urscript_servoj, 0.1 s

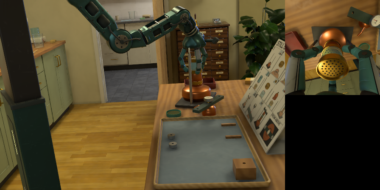R joints 14 28 85 13 -74 160, 582 -101 147, 0 0 -100, -99 -11 0, 59, tips 0 -38 152, 33 19 152, -32 18 152. Torso joints 843. Base. Camera -284 -1184 484, 46 83 -30, 86 -50 -9
servoj([0.2475, 0.4831, 1.4753, 0.2354, -1.2983, 2.8004])
rq_move(153)
set_thumb([0.000, -0.038, 0.152])
set_index([0.033, 0.019, 0.152])
set_middle([-0.032, 0.018, 0.152])
set_torso([0.843])
set_base([0.000, 0.000, 0.0000])

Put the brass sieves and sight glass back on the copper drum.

servoj([0.2459, 0.4870, 1.4824, 0.2338, -1.3083, 2.8043])
rq_move(124)
set_thumb([0.000, -0.047, 0.152])
set_index([0.040, 0.023, 0.152])
set_middle([-0.041, 0.023, 0.152])
set_base([0.000, 0.000, -0.0002])
